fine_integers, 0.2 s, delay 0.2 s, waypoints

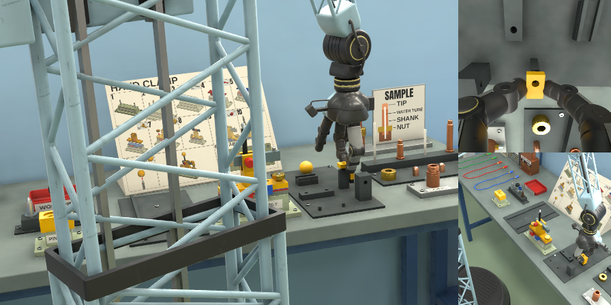R 234 -688 67, 4 -2 -100, 92 -39 4, 15, tips 0 -20 175, 30 115 165, 0 18 178, -30 115 165. Camera -952 478 585, 79 -55 -28, -59 -81 -7
23389,-68845,6687,25921,17096,407,1488,0,-2002,17496,3034,11478,16489,0,1816,17755,-3034,11466,16504

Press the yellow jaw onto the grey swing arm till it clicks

23345,-68808,8015,25869,17219,438,21,0,643,16197,3034,10193,17344,0,-2348,15401,-3034,10173,17362
